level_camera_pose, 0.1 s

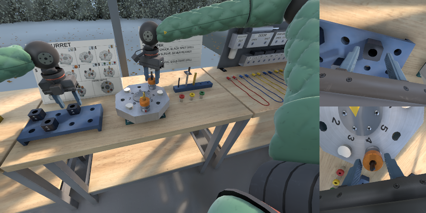R -38 333 590, 0 100 0, -84 0 54, 51. L -386 366 439, 0 100 0, 96 0 26, 58. Base. Camera 456, 0 66 76, 100 0 0
R490583398500600500416500554051 L404591360500600500596500526058 B500500500

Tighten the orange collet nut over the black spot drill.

R490581398500600500416500554051 L404596360
